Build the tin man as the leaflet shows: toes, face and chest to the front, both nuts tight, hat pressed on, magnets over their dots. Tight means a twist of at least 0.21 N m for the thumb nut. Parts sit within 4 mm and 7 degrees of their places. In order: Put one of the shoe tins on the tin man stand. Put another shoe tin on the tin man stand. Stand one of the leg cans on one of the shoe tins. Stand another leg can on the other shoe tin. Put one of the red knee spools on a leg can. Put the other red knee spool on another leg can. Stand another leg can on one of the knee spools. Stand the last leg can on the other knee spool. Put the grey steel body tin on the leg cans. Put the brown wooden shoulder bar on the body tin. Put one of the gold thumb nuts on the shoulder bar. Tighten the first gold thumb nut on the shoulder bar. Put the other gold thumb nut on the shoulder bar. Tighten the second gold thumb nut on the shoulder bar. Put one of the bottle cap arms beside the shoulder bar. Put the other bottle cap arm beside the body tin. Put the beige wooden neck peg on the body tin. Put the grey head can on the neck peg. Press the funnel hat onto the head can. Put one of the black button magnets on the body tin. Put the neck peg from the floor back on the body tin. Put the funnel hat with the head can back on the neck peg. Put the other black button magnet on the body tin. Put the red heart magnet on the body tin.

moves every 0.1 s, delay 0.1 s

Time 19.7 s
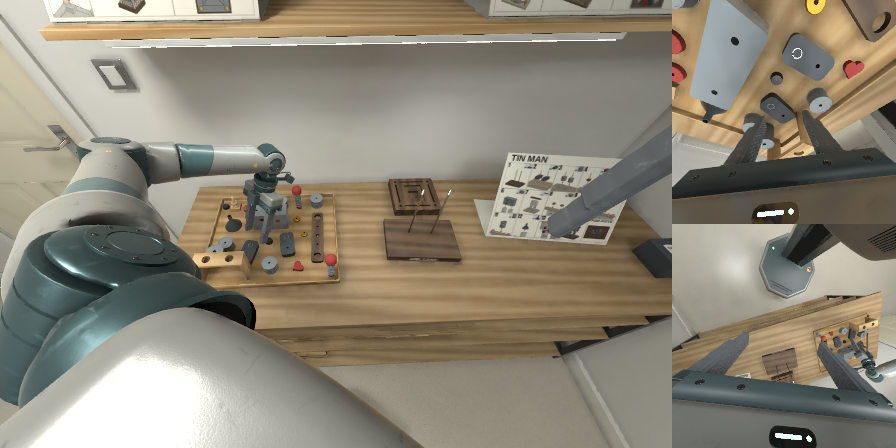C550 R575555283482598509408480534128e650522232 L433674374475590464583500444068e391577345 E536551

L479520490503465499500
L484517491502473499500
L489513491502482499500
L493509492
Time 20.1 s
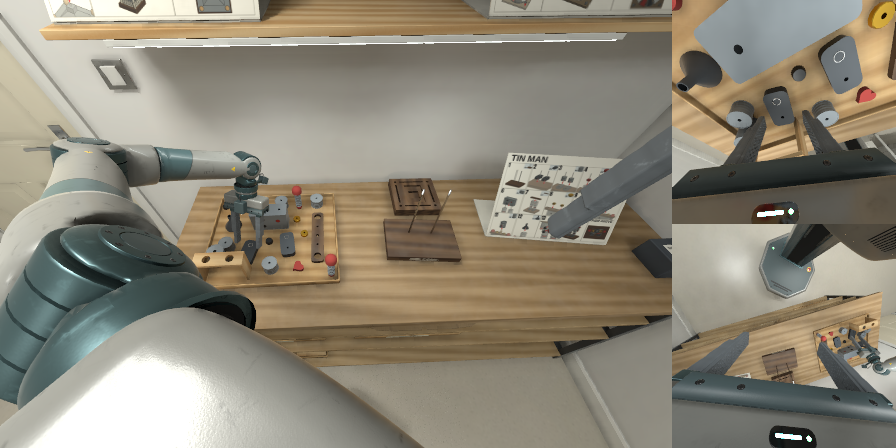C550 R576555283482598509408480534128e651522232 L426681371491591459598500479068e386575341 E536551

L496505494501496500500
hold
hold
hold
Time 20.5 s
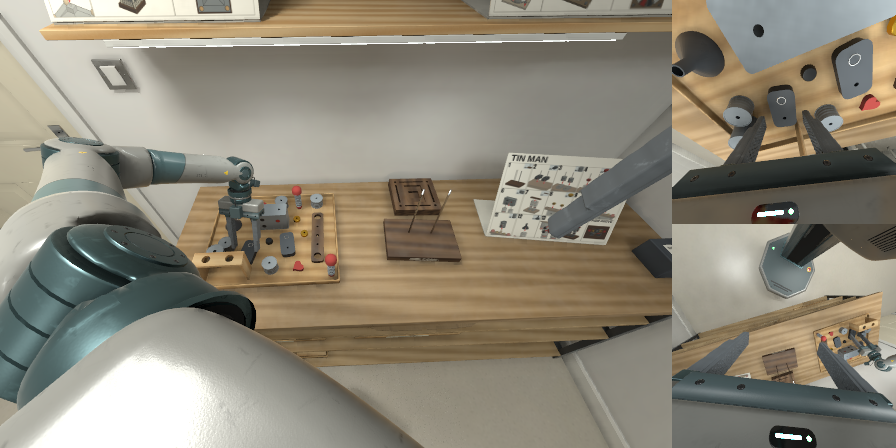C550 R576555283482598509408480534128e651522232 L425683370493591460599500484068e385574341 E536551

hold
hold
R500499497
R501499496
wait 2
R500499498
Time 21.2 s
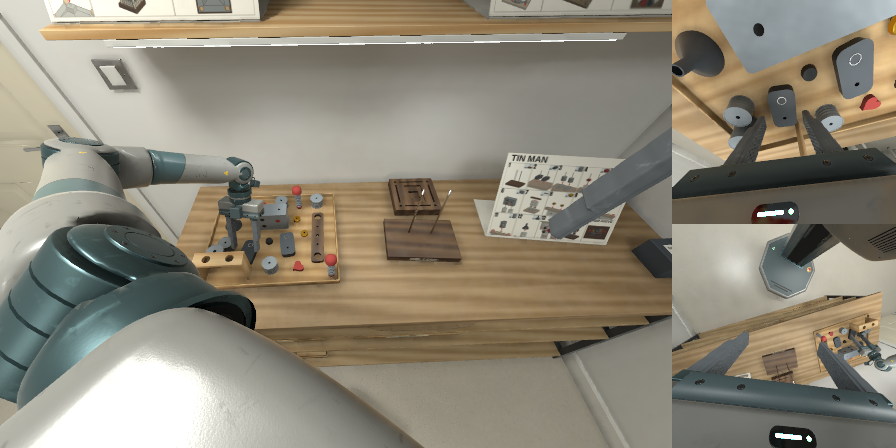C550 R576555282482598509408480534128e651522231 L425683370493591460599500484068e385574341 E536551

hold
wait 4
L501505497500501500500
L501512496
L500517495
